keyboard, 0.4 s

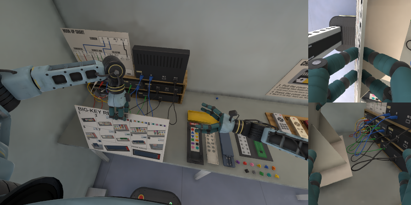R 224 513 318, -89 17 41, 42 0 91, 112, tips 19 -66 131, 19 66 131, -19 67 131, -19 -66 131. L -145 469 294, -4 96 -27, 13 27 95, 0, tips 19 6 130, 19 -7 130, -19 -8 129, -19 4 131. Base. Head 9 52. Camera 1550, 0 78 62, 100 0 0

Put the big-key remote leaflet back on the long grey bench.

R> f1 w3 L> f1 w3 B 1 0 0.0
